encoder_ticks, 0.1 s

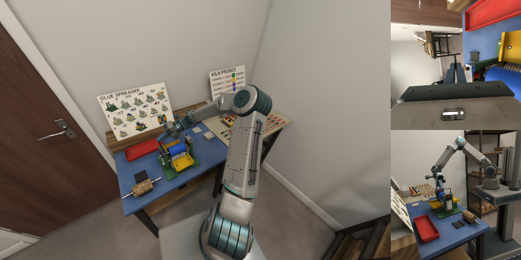R joints 42 44 49 106 39 51 -37, 552 141 1019, 0 88 -48, 13 -47 -87, 4. Torso joints 525. Base. Camera 3 121 1544, 71 -25 -66, -33 -94 0
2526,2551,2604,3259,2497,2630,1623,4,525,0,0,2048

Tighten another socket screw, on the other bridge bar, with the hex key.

2591,2523,2640,3343,2593,2519,1589,0,525,0,0,2048
